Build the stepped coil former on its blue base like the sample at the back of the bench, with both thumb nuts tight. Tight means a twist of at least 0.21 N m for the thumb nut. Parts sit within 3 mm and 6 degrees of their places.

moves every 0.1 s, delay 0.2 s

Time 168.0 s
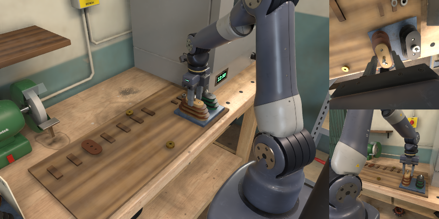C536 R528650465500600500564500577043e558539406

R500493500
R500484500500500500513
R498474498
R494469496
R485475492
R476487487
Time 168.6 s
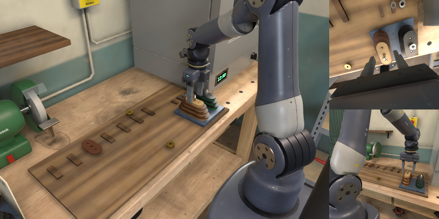C536 R528644465500600500564500577056e559538403

R465496480
R458502476
R453508474
R451511473
R451512473
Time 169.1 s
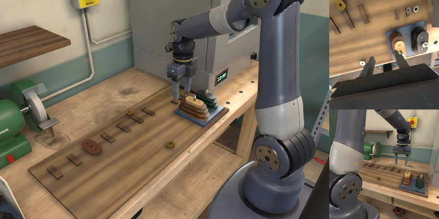C536 R513637457501600500564500577056e556537398

R451512475
R451513475
R452513475
R450513474
R451513476
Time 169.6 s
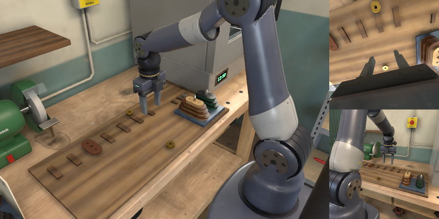C536 R486644443501600500564499577056e542541398

R452513476
R453512476
R454512475
R454513475
R461514479
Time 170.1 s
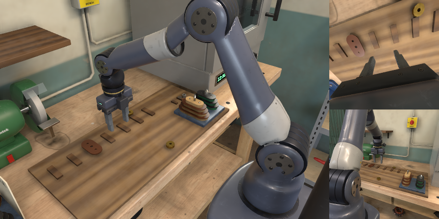C536 R459651429501600500564499577056e524550397

R469514484
R482513491
R493511496
R499505499
hold
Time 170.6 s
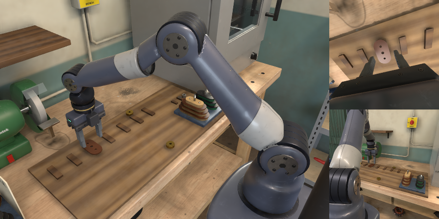C536 R439659419501600500564499577056e510561395

hold
hold
hold
R502499501
hold
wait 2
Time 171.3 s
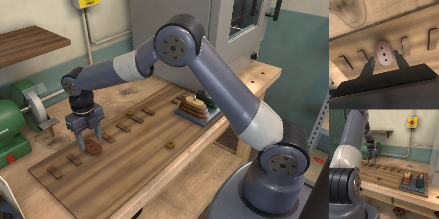C536 R439661418501600500564500577056e509562395

R502505499
R502512498
R502513498
R502509499
hold
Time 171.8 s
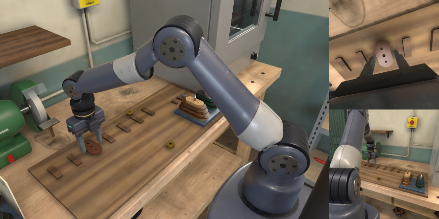C536 R439664418501600500564500577056e509562395

hold
R501499501500500501460
R501499501500500501460
R501499500500500500460
R501499500500500500460
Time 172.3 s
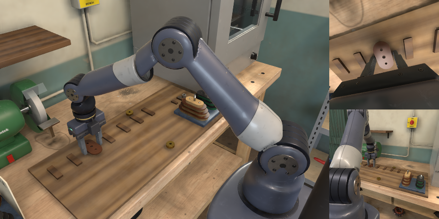C536 R439666418500600500564500577047e508563395

R501499500500500500490
R501499500500500500490
R501499500500500500490
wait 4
R503492500
R505485501
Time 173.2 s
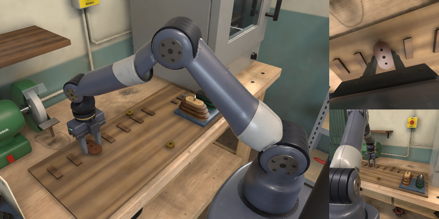C536 R439666418500600500564500577043e508563395

R513482506
R523484513
R536485520
R545486524
R550486525
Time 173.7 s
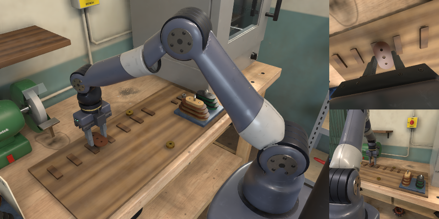C536 R446659422500600500564500577043e513558395

R551486525
R548486525
R547486526
R549486527
R550486526
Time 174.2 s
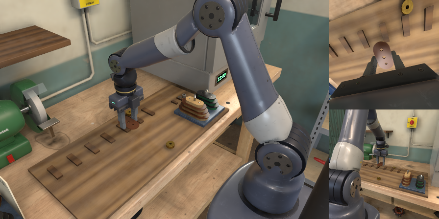C536 R472652436500600500564501577043e531546399

R550486526
R549485526
R548485525
R549486525
R550487526
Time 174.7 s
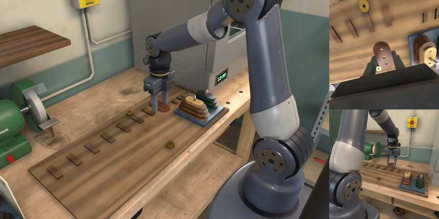C536 R498644450500600499564501577043e547540399

R549489526
R544494523
R536499519
R525502513
R515502507
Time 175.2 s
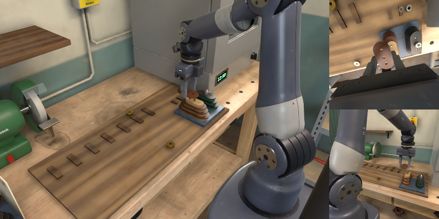C536 R524639463500600499564501577043e558537399

R507502502
R502503500
R500503499
hold
hold
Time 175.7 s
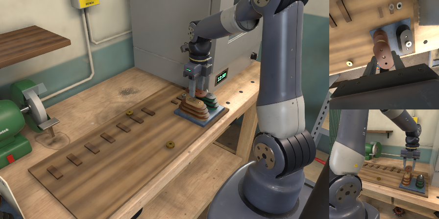C536 R529641466500600500564500577043e560537401

hold
hold
R500500500
R499500499
hold
hold
R501500500
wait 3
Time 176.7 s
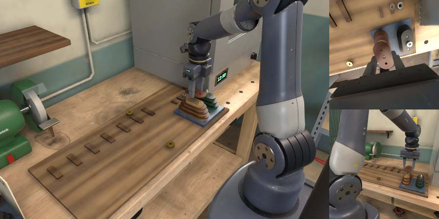C536 R529641465500600500564500577043e560537401

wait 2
R500501500
R499503500
R500504499
R500505499
R500505500
R500504500
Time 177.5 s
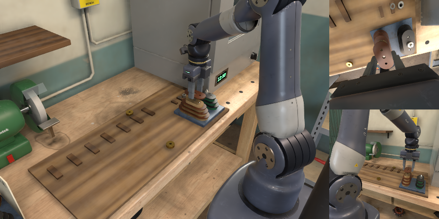C536 R529642465500600500564500577043e560537402

R500502500
hold
hold
R500502500
R500506500
R500510500
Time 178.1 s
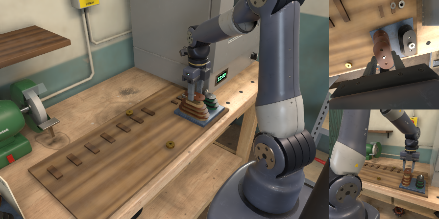C536 R528644465500600500564500577043e559538403

R499511500
R499509500
R499506500500500500515
R500504500500500500509
R500501500
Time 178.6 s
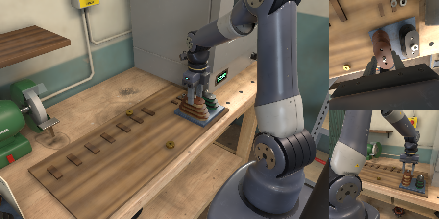C536 R528649465500600500564500577043e558539405

hold
hold
hold
R501493500
R501485501500502500500
R500478507500507500500
